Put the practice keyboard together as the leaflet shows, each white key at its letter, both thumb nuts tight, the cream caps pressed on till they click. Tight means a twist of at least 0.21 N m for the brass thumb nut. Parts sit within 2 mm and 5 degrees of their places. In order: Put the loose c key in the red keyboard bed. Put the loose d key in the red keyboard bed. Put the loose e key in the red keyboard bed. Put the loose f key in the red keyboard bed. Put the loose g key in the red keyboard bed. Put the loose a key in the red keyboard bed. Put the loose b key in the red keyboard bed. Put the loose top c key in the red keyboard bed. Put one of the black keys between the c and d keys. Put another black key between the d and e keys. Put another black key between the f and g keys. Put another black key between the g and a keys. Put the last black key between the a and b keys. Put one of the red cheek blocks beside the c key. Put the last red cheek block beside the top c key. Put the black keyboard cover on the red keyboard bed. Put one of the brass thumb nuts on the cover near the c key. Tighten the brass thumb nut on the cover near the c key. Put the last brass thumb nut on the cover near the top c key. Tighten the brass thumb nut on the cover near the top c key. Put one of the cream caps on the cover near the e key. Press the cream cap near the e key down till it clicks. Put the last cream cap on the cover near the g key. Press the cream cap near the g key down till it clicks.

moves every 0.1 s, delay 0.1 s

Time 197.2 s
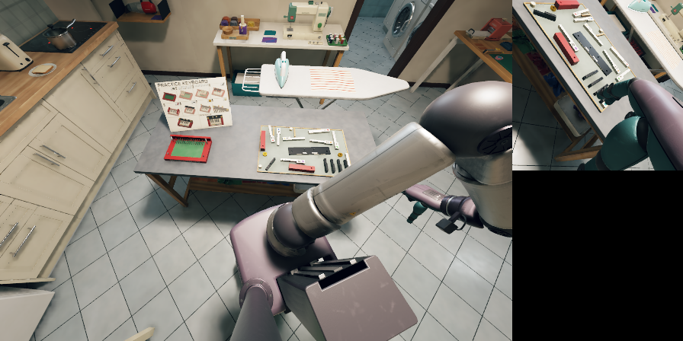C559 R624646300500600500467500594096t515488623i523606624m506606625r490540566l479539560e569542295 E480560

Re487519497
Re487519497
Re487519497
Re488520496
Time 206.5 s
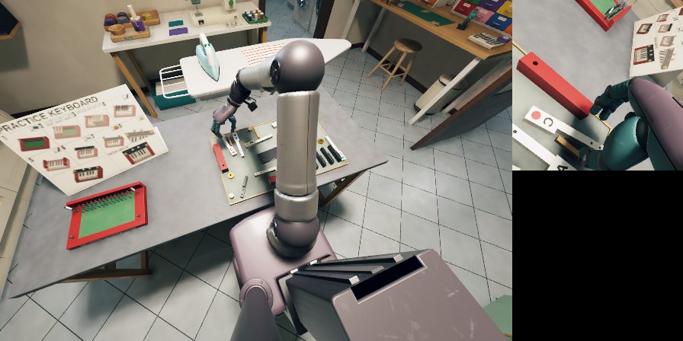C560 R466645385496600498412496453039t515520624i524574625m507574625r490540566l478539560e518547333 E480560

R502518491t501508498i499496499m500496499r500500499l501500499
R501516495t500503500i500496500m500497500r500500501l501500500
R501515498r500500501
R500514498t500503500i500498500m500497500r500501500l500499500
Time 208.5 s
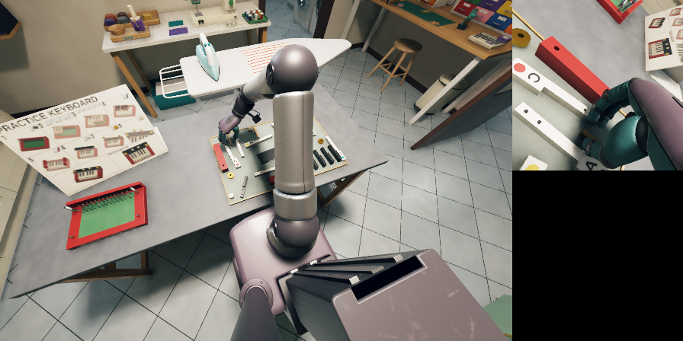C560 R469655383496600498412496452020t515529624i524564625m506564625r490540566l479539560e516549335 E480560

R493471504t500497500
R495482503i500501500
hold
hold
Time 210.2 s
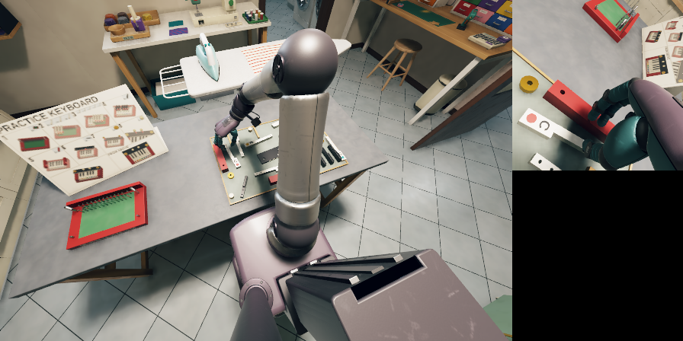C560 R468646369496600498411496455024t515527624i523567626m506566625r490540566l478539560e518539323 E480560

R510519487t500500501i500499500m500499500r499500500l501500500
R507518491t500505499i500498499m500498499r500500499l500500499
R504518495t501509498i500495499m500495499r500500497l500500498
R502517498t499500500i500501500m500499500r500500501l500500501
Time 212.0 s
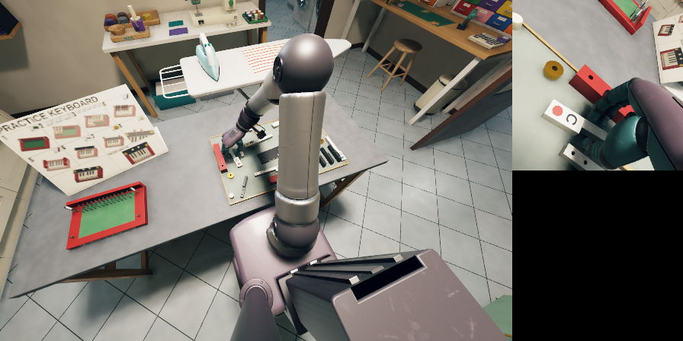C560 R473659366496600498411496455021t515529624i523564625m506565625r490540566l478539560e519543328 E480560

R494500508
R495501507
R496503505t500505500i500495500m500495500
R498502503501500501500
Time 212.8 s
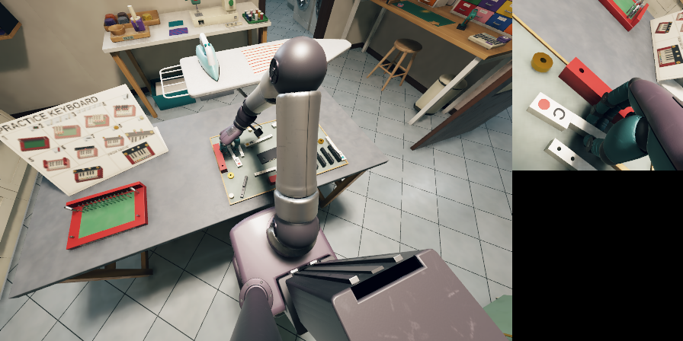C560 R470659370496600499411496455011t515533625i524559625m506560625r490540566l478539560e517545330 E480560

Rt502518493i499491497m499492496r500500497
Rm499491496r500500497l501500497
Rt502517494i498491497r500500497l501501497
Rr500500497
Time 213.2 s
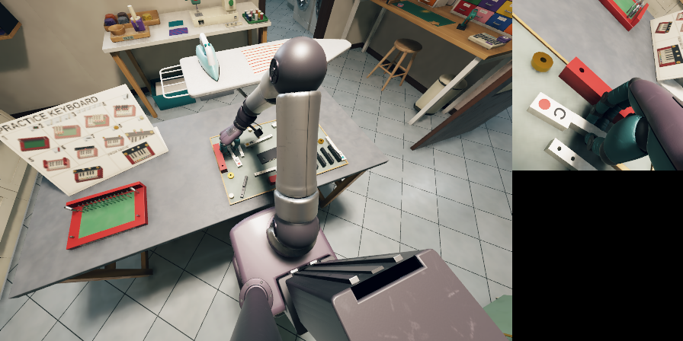C560 R470660370496600499411495455008t515536624i524559625m506559624r490540563l479539557e517545330 E480560

R501497500r500500497l500500498
R501487500t502516494m500492497r500501497l500500498
R501476500e504490487
R500466499e504486482
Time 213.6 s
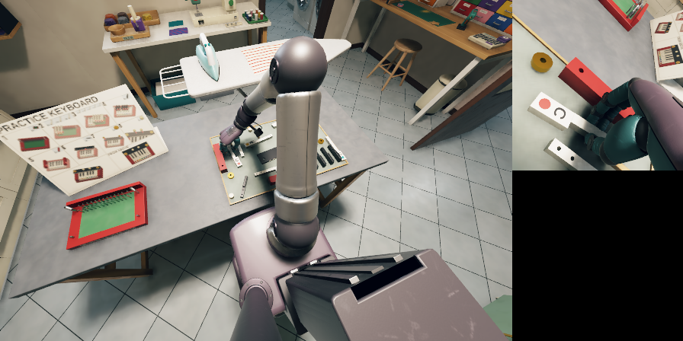C560 R471659370496600498411495455008t515535624i523559625m506559624r490540559l479540554e517544330 E480560

R500464499i499492497m500493497r499501498l500501499e504486481
R500473499t501515495
Rl500501499
Rt501514495r500501499l500501499
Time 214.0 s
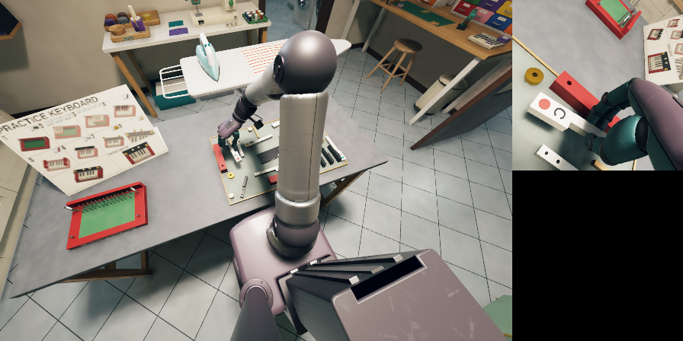C560 R470648370496600499411496455008t515535624i523558625m507559625r490541557l478541552e519540324 E480560

Ri499493498m499494497
hold
hold
R490497493500501500500
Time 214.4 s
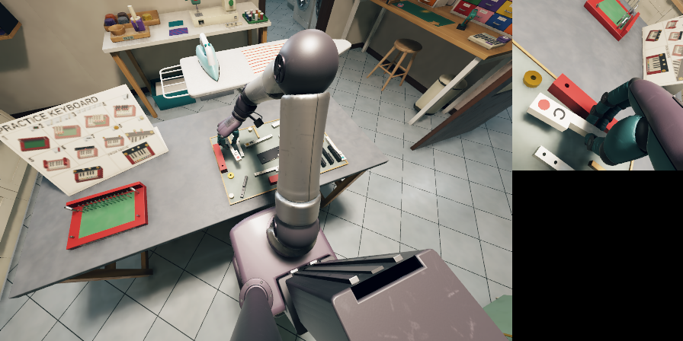C560 R470647370496600499411495455008t515535624i524558625m506559625r490542556l478542551e519540323 E480560

R476494485t501513496m500494498r500501500
R457490474499501500500
R443487466499502500500
R434487461
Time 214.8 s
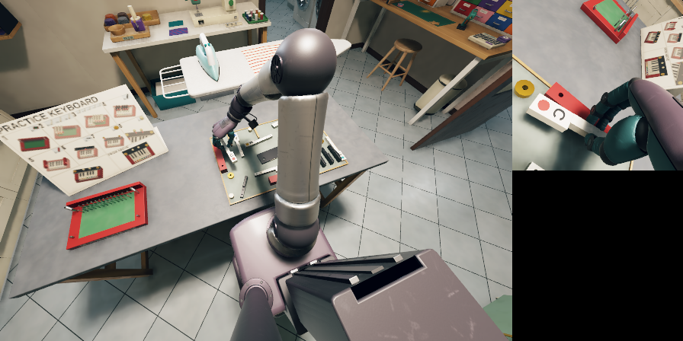C560 R464646366496600498410495456009t515535624i524558625m506559625r490543556l478542551e516539321 E480560

R430486458500502500500e480494484
R429488457500502500500t502512496i499494498m499495498e480497487
R428489457500502500500
R428490458500502501500t502511496
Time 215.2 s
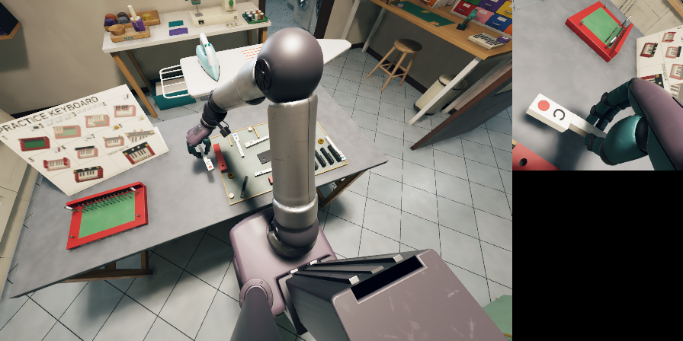C560 R438641352497600498409496458009t515535624i524558625m506559625r490543556l478542551e508536315 E480560

R428492458500502501500m500495498
R429493457499503501500
R429495457t501512496e466509495
R429496457499503500500e463511495
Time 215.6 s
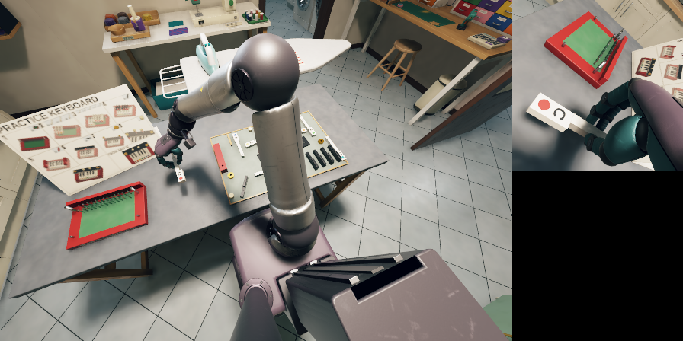C560 R414639339496600497408496460009t515535624i524558625m506559625r490543556l478542551e497538313 E480560

R428497457t501513496m500494498e460514494
R428498457500502501500
R428499457500502501500e451518481
R428499458500503501500e449521476
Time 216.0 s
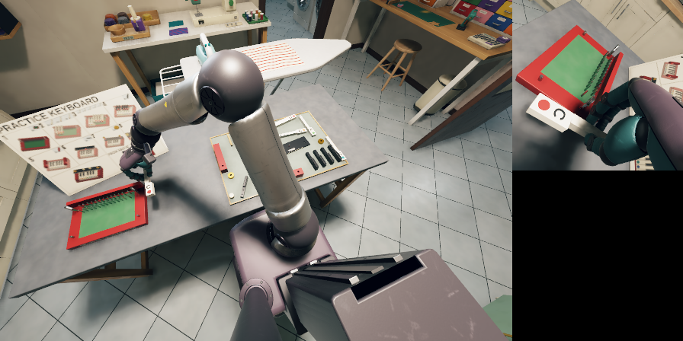C560 R390639325497600496407496463009t515535624i524558625m507559625r490543556l478542551e483543310 E480560

R428499458e446524468
R428499458500502501500e447529467
R429499458500502501500t501512496m499495497e446534462
R429499457500502501500
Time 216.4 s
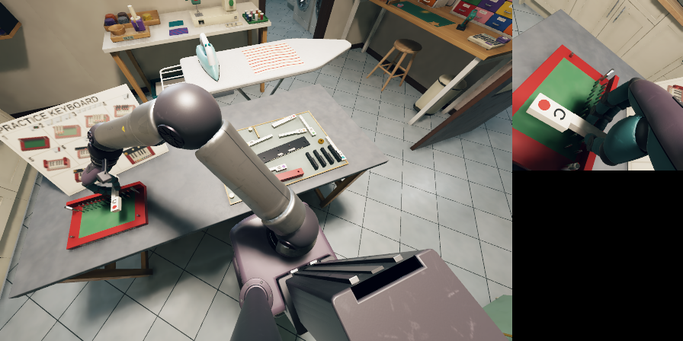C559 R366639312497600496406495465009t515535624i524558625m507559625r490543556l478542551e466552300 E480560

R430500458500502500500
R436504462500502500500e453553469
R447511469t502513496i498493498m500494498
R466519479500501501500t502514495i498493497
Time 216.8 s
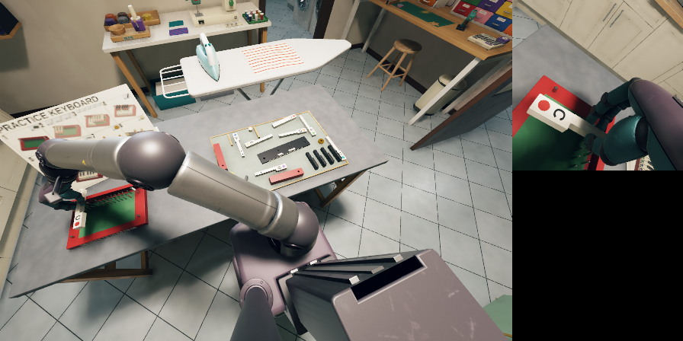C559 R343639299497600496406496467009t515535624i524558625m506559625r490543556l478542551e450568290 E480560

R483524488
R495520496500501501500
hold
hold
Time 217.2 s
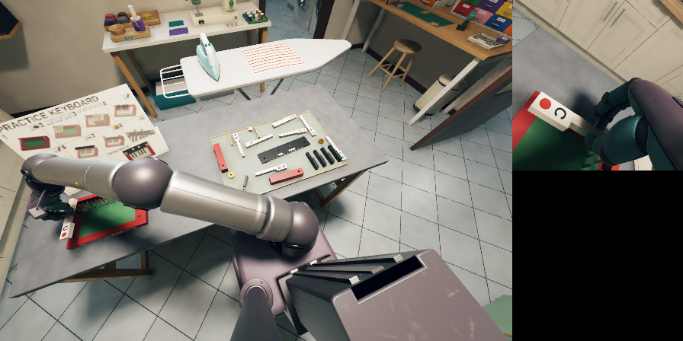C559 R336646295497600496405496468008t515535624i523559625m506559625r490543556l478542551e446574288 E480560

hold
hold
hold
R503502498500499501500
R505505496501498502500t502514495i499492497m500493496
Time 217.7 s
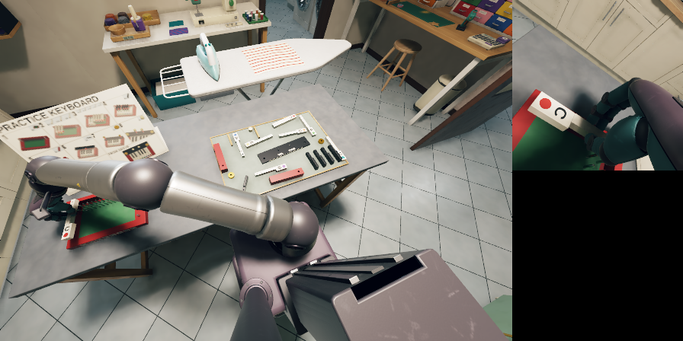C559 R336647295497600496405495468008t515535624i523559625m506559625r490543556l478542551e446574288 E480560

R505506496
R504505497501498501500
R502503498t501515495m499494498
R501503499t501516494i499492497
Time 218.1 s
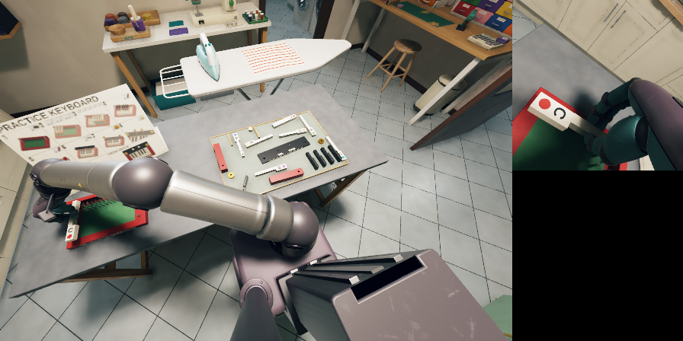C559 R337649295495600496406494466008t516535624i523558625m507558624r490543556l478542551e447573288 E480560

R501502500m499493497
hold
hold
hold
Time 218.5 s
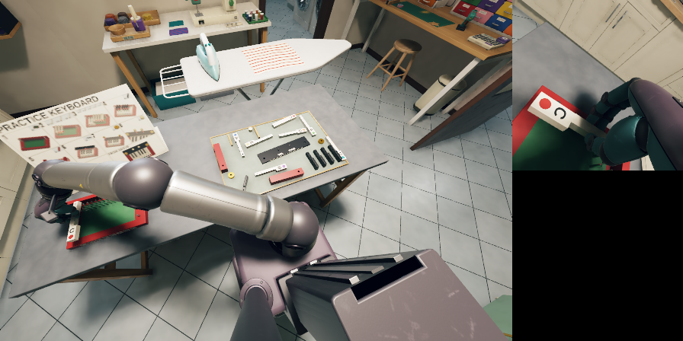C559 R337650294495600496406494466008t516535624i524558625m506558625r490543556l478542551e446574288 E480560

R501501500
R501504500500500499500
R501506500
R501506499
R501506499
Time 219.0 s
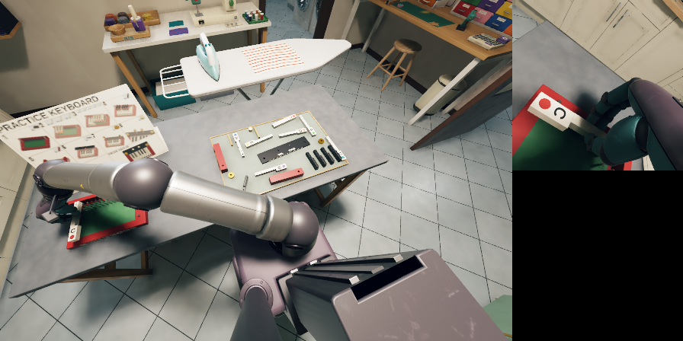C559 R337651295496600496406495466008t516535624i524558625m506558625r490543556l478542551e446575289 E480560

R501505499
R502505499
R502504499
R502504500
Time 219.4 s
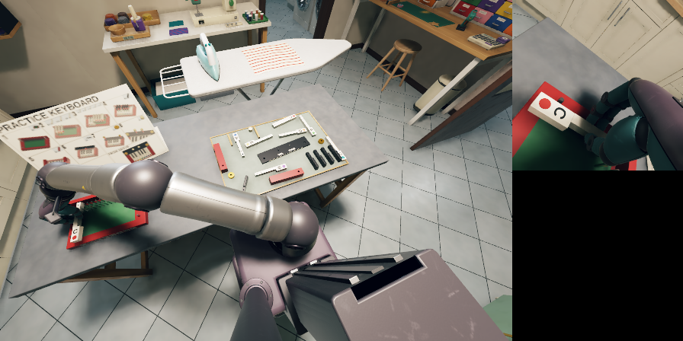C559 R337654294496600496406495466008t516535624i524558625m506558624r490543556l478542551e445576289 E480560

R501503500
R501502500
Rt501512496i499494498m500495498
R502500500501501500500t500504499i500498499m500498499
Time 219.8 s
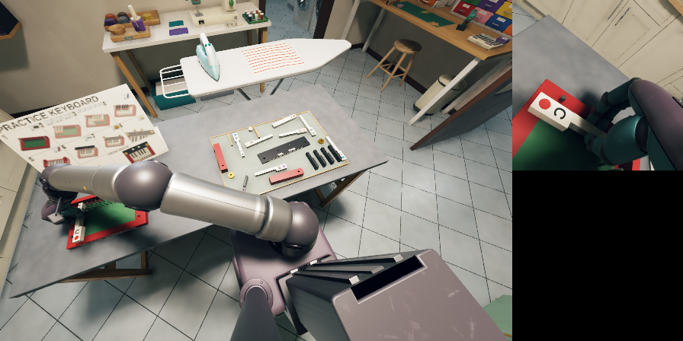C559 R337655294496600496406495466008t516535624i524558625m506558624r490543556l478542551e445576289 E480560

R502499500t500499500i500501500m500501500
Rt500498500i500502500m500502500
R502497499
R502493499
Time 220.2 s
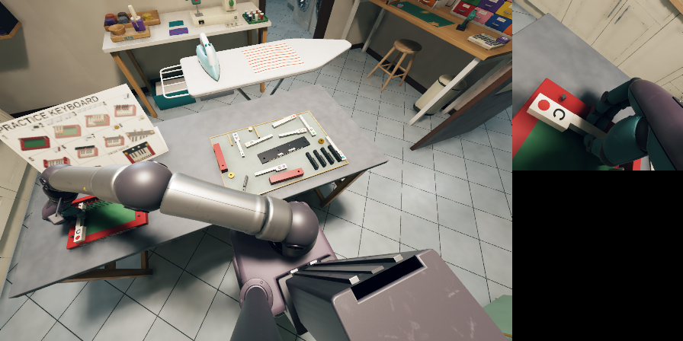C559 R337655295496600497406496466012t516533624i524560625m506560625r490543556l478542551e445576288 E480560

R502489499
R501485499m500501500r500498502l500499501
R501485500499500500500t500499500i500501500r500499504l500499503
R503490505496501498500m500501501r500497505
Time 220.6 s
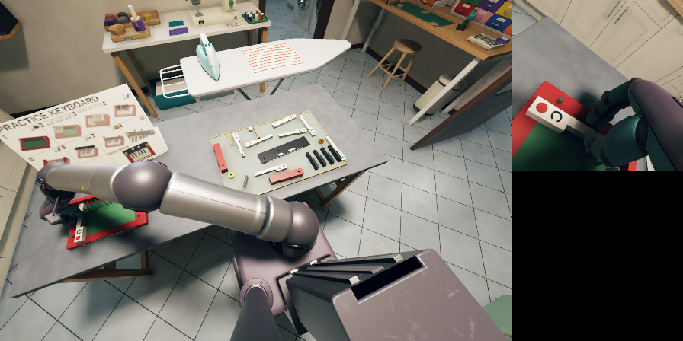C559 R337653295496600497406496467013t516533624i524561625m506561625r490542557l478541551e446575288 E480560

R505495510493501495500t499498501m500501501r500499506l501499505
R506500515490501493500
R506501516489500492500i500501501r500501503l500500503
R505502511r500500502l500500502
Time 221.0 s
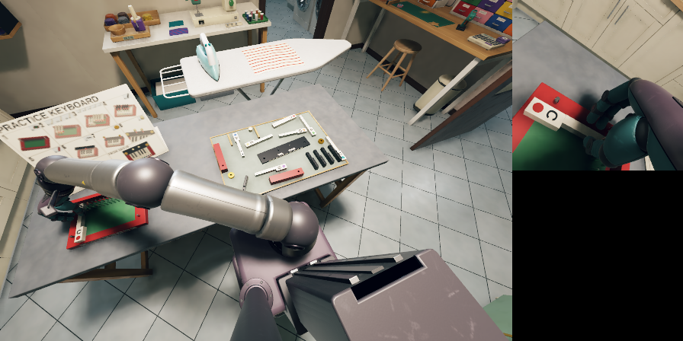C559 R338650297500600491405497468016t515531624i524562625m506562626r490540563l479540557e445577291 E480560

R503502506r500500502
R502504501498500499500
R501505500l500500501
hold
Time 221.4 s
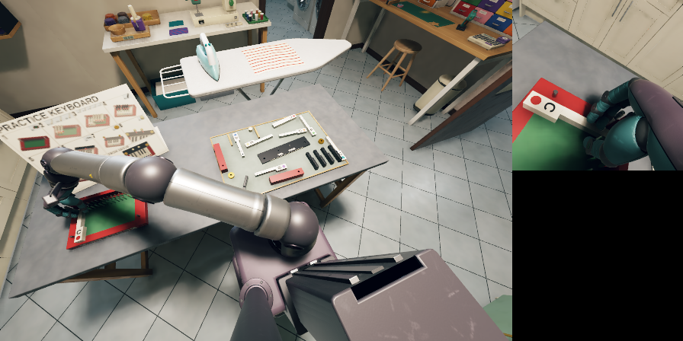C559 R339651299505599484405500468017t515531625i524563626m506562626r490540566l478540558e444581294 E480560

Rl501499501
hold
R502500499
hold
hold
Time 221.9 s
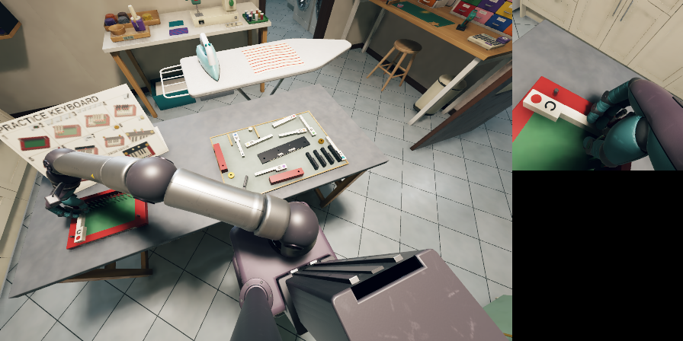C559 R339653299505598483405500468017t515531625i524563626m507562626r490540566l479539560e444582295 E480560

Rm500501500
R501492500
R501479500
R504463501
R511450502501500500500e512473499
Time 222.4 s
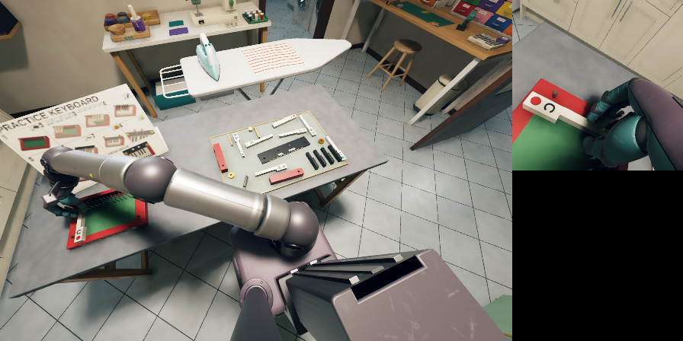C559 R339648300505598483405500468017t515531625i524563626m507563626r490540566l479539560e445580294 E480560

R525452508502501500500t500495500i500505500m500505500e522456499
R544464514502502500500e534441500
R561478520503503501500e544434499
R574486523503503501500e552435500
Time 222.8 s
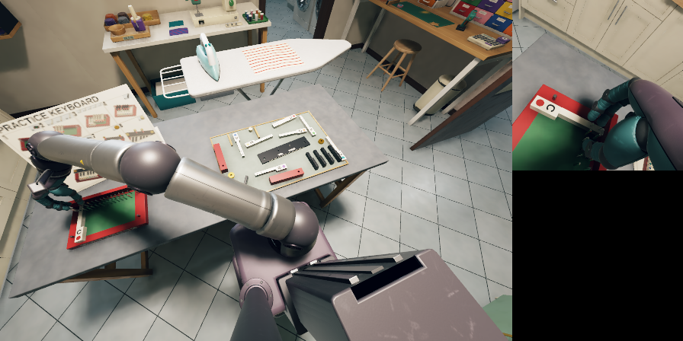C559 R348636303505599485405500469025t515527625i524567626m507567626r490540566l479539560e451569294 E480560

R580489526504504501500e556441500
R584491528504504500500e557448501
R584492528504504500500
R584492528504503500500
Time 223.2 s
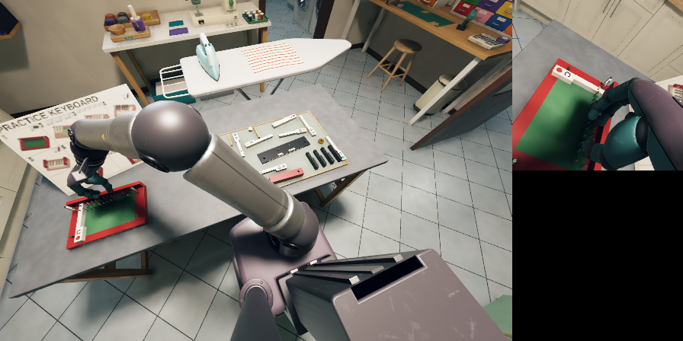C559 R376632312502599489403500474027t515526625i524568626m507568626r490540566l479539560e473543294 E480560

R584492528504503500500
R584492528504504500500
R584492528504504500500
R583492529504504500500
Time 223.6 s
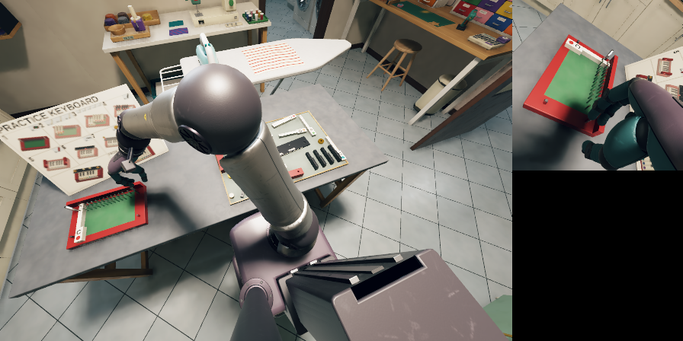C559 R404629321501600494402500478027t515526625i524568626m507568626r490540566l479539560e492533291 E480560

R583492529503504500500
R583492529503504500500
R579492527503503500500
R568493523503503500500
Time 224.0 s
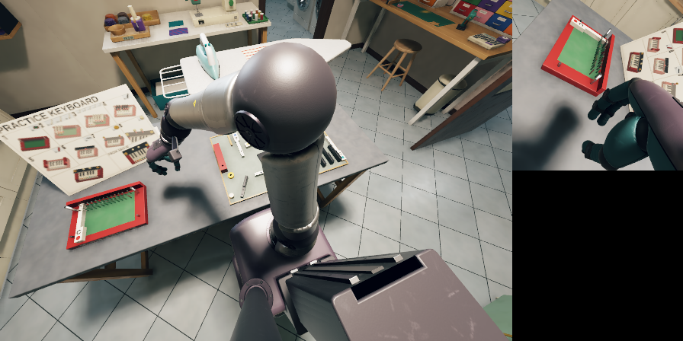C559 R427627330500600497402500482027t515526625i524568626m507568626r490540566l479539560e504528288 E480560

R551494517
R531496510
R515498505
hold
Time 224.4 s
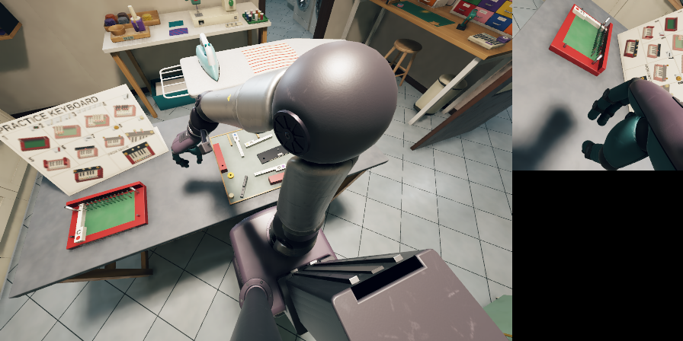C559 R443626335500600500401500484027t515526625i524568626m507568626r490540566l479539560e514526283 E480560

hold
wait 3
R501499501501501500500
R500499506501503501500
R498499514502506502500
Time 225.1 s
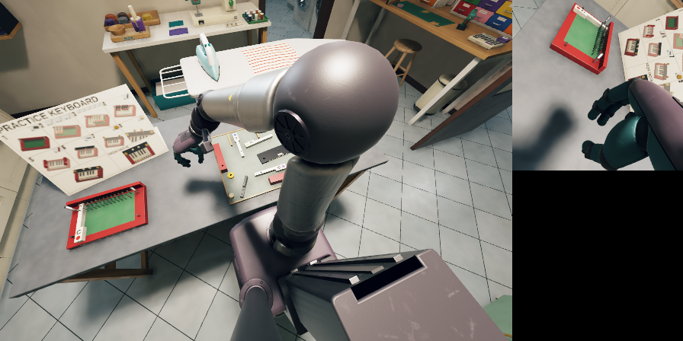C559 R443626335500600500401500485027t515526625i524568626m507568626r490540566l479539560e514526283 E480560

R497498525503511504500
R496497537504516505500
R498496549506522506500
R501495562507527507500
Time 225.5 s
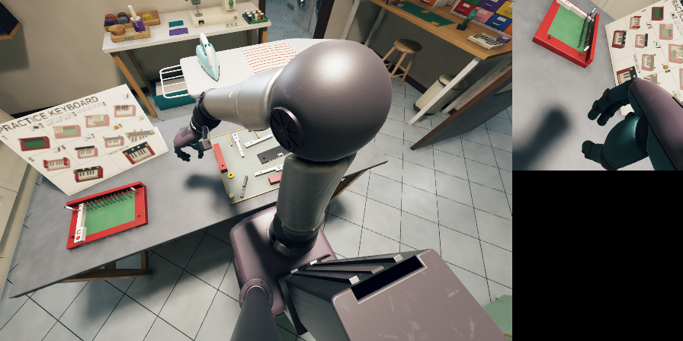C559 R442625344497600503400497498027t515526625i524568626m507568626r490540566l479539560e512527285 E480560

R507493574509533508500
R516492584510537508500
R528490593511542508500
R543489600512547508500
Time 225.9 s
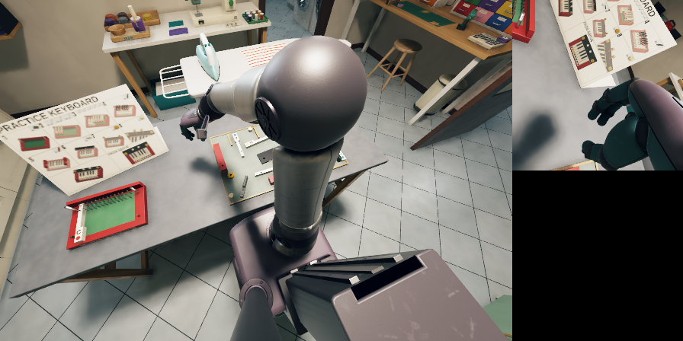C559 R443624365492599513405489528027t515526625i524568626m507568626r490540566l479539560e510528288 E480560

R560488603513552507500
R579488602513556506500
R597487596513560505500
R613486585513563505500e490509526
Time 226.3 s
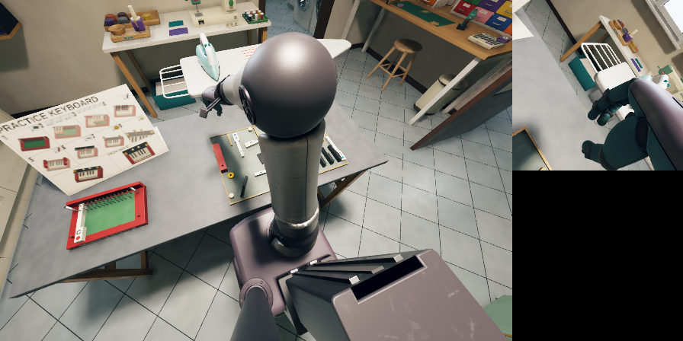C560 R461620398496595530435475572027t515526625i524568626m507568626r490540566l479539560e506529295 E480560

R624485571513565505500e492510528
R631485554512568506500e495511530
R630486536512569509500e494513531
R623489518513570512500e494514533
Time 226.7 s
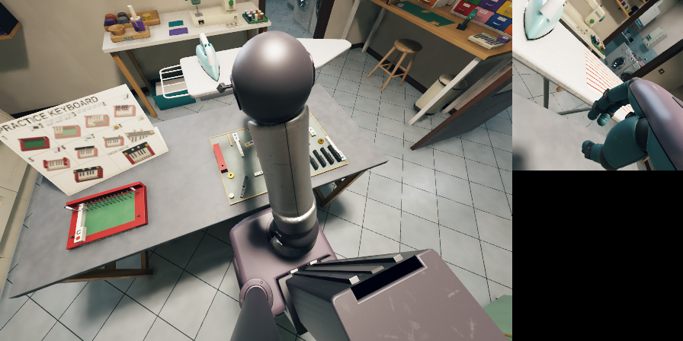C560 R505615426518591538508460591027t515526625i524568626m507568626r490540566l479539560e502534306 E480560

R611493503514570515500e496516534
R596498491514570518500e499517535
R578505481515569520500e503518536
R560512474514567522500e506519536
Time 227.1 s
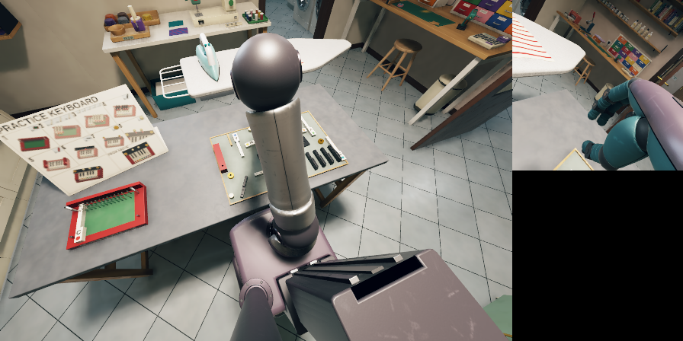C560 R538613427530590533568456558027t515526625i524568626m507568626r490540566l479539560e502537314 E480560

R542518470514565522500e509519535
R527522468512563522500e512520534
R513524467509560521500e514520533
R502524467505557520500e516519531
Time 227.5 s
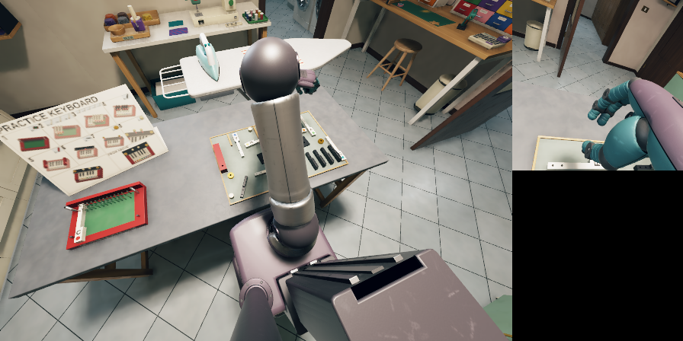C560 R555618418529592526596473488027t515526625i524568626m507568626r490540566l479539560e504543325 E480560

R493522468502553519500e517519528
R486518471499548518500e518518526
R482514474497543516500e518517523
R481510478495537515500e518516520
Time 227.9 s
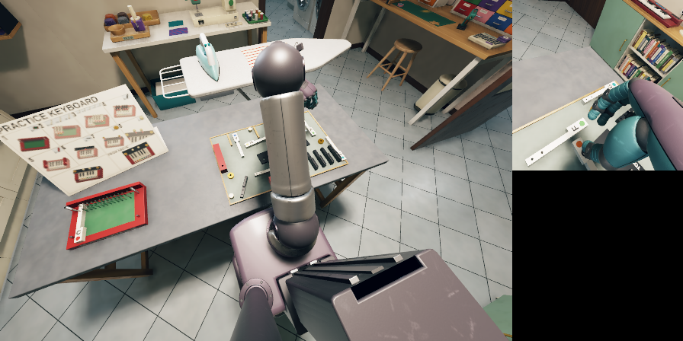C560 R553626406520597514569496428027t515526625i524568626m507568626r490540566l479539560e511550335 E480560

R481506482493532513500e517515518
R482503485493527512500e515514516
R484500488493522510500e513512513
R487499490494517508500e511510510
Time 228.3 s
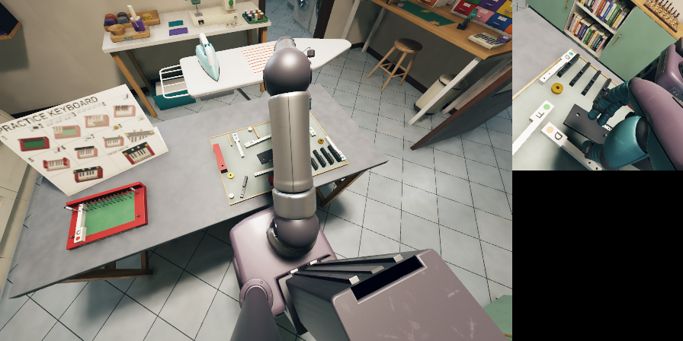C560 R547629401510599503543499410027t515526625i524568626m507568626r490540566l479539560e515553339 E480560

R490498492495513506500
R493498495497508504500
R496498497498505503500
hold
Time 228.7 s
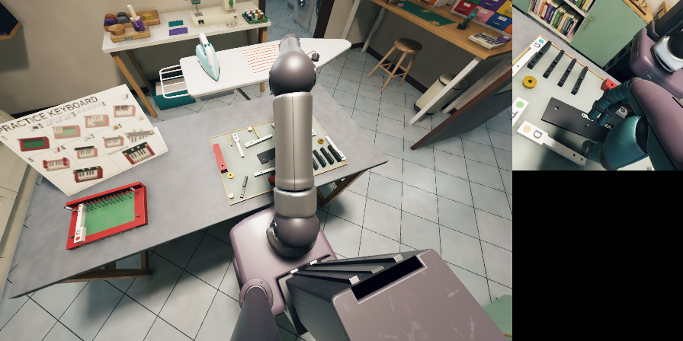C560 R543628398503600497527496404027t515526625i524568626m507568626r490540566l479539560e518556342 E480560

hold
R501500499500500500500
hold
hold
R500499499
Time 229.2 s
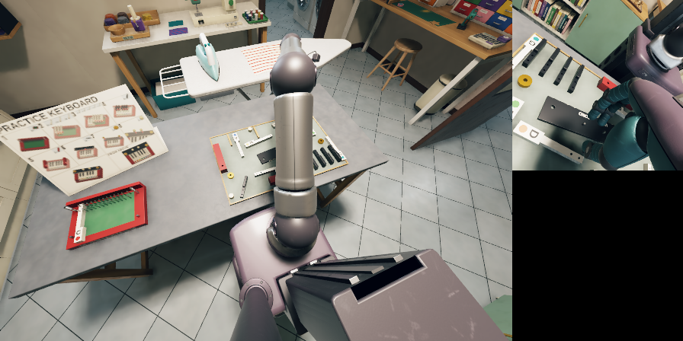C560 R542628398501600496525496403027t515526625i524568626m507568626r490540566l479539560e518556342 E480560

hold
R499499498
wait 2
R500499499
hold
